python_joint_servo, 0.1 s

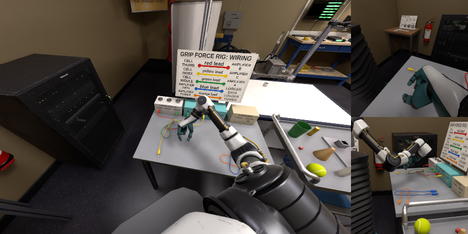R joints 16 41 97 94 -104 -26, 366 -280 91, -49 29 -82, 51 86 0, 13, tips 15 27 125, 15 67 125, 6 43 74, -10 40 66, -21 39 60. Torso joints 396. Base. Camera 68 -46 650, 61 -35 -71, -50 -87 0
arm.servo_j([0.272, 0.717, 1.701, 1.636, -1.821, -0.455])
arm.gripper.move(0.013)
arm.move_thumb(0.015, 0.027, 0.125)
arm.move_index(0.015, 0.067, 0.125)
arm.move_middle(0.006, 0.043, 0.074)
arm.move_ring(-0.010, 0.040, 0.066)
arm.move_little(-0.021, 0.039, 0.060)
torso.move(0.396)
base.move(0.000, 0.000, 0.000)

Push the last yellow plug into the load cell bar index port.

arm.servo_j([0.273, 0.715, 1.702, 1.633, -1.821, -0.450])
arm.move_thumb(0.014, 0.028, 0.124)
base.move(0.001, 0.002, 0.000)
